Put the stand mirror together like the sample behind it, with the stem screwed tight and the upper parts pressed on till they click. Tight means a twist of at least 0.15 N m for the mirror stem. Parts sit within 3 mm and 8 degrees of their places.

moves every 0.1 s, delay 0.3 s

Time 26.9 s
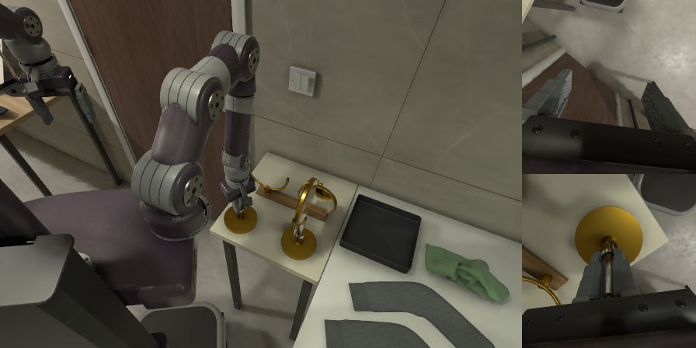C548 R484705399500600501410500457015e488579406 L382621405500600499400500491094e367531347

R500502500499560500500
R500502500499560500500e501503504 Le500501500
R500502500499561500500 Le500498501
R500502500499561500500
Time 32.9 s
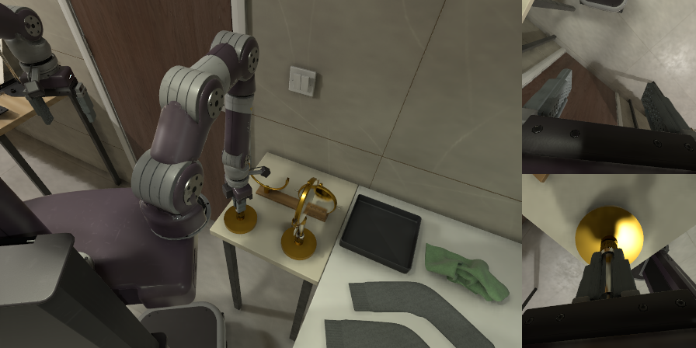C548 R484705400499600500541500409015e487579405 L382621405500600499400500491094e367531347

R499502499499560499500
R499502500499560499500
R499502500499561499500
R499502500499561500500
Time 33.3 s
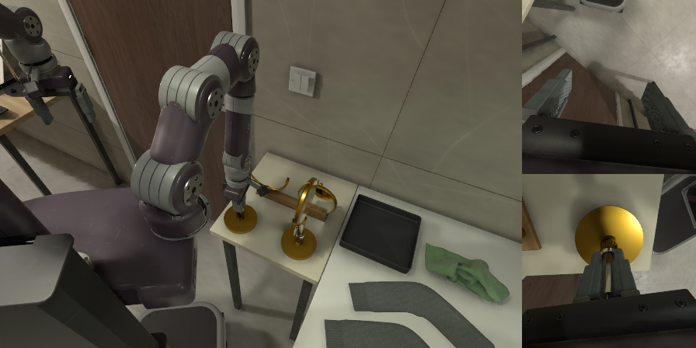C548 R484705400499600501455500410015e487579405 L382621405500600499400500491094e367531347

R499502500498561500500
R499502500498560500500
R499502500499560500500
R500502500499560500500
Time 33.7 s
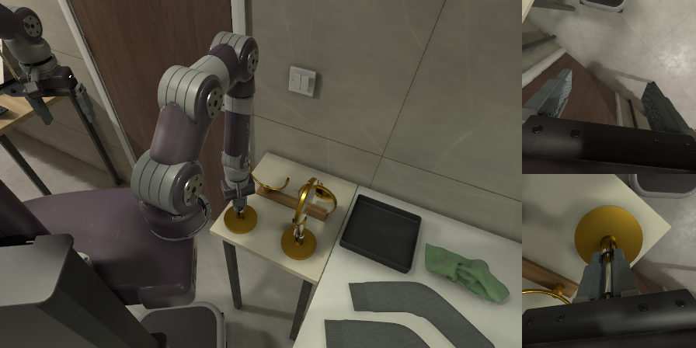C548 R484705400500600501402500478015e487579405 L382621405500600499400500491094e367531347

R500502500499561500500e502503504 Le500501500
R500502500499561500500
R500502500499561500500
R500502500500560500500
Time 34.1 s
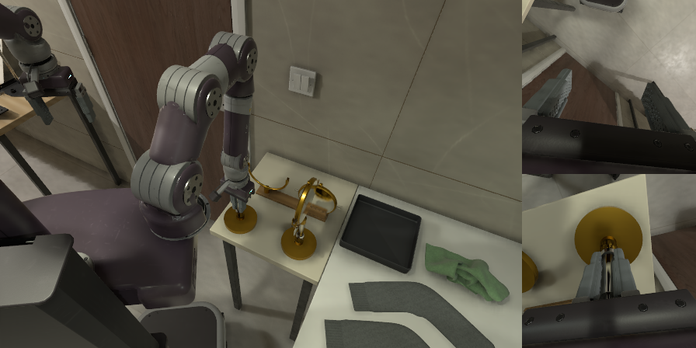C548 R484705400500600501421500562015e487579405 L382621405500600499400500491094e367531347

R500502500500560500500
R500502500500560500500
R500502500500561500500
R500502500500561500500
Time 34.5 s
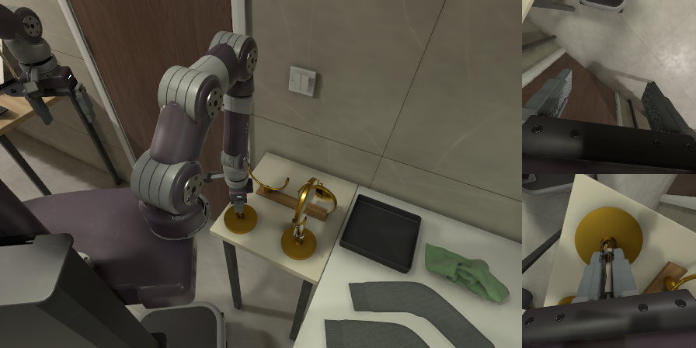C548 R484705400500600500499500600015e487579406 L382621405500600499400500491094e367531347

R500501499500561500500
R500500499500560500500
R500499499499547500500
R500499499500523500500
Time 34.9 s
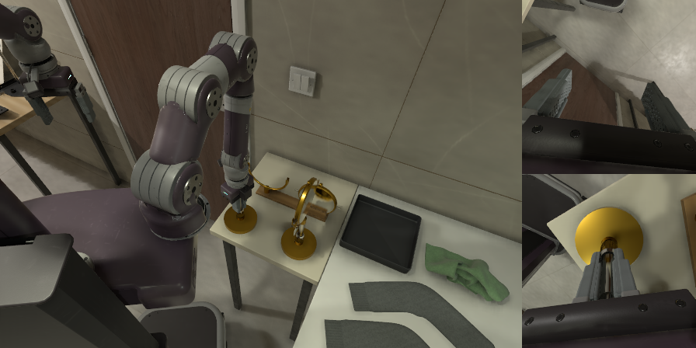C548 R484705400500600500577500564015e487579405 L382621405500600499400500491094e367531347

R500499499500507500500
hold
hold
R500499499500499500515
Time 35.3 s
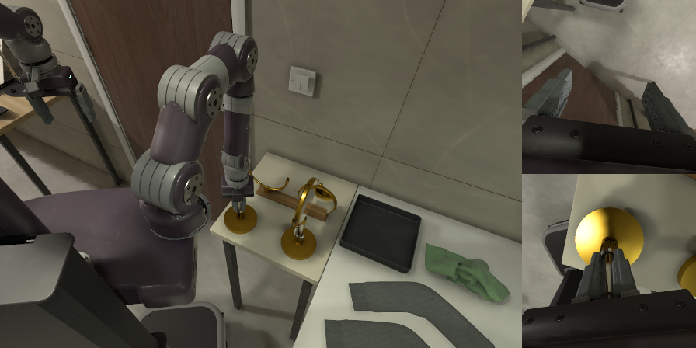C548 R484705400500600500600500505015e487579405 L382621405500600499400500491094e367531347

R500499499500499500511
hold
R499499499
R499499499500487500500
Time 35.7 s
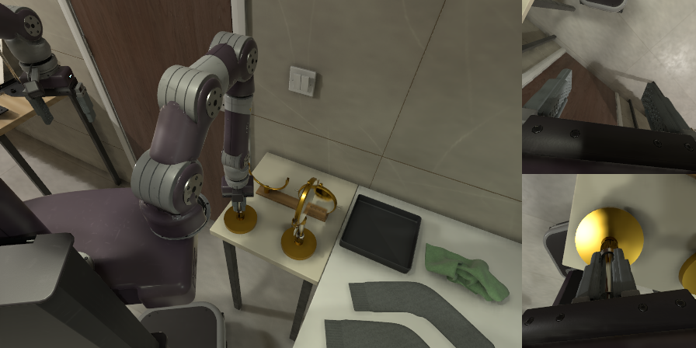C548 R484705400500600500600500504026e487579405 L382621405500600499400500491094e367531347

R499499499500464500500
R499499499500446500500
R499499499500440500500e501500503 Le500500499
R499499499500440500500
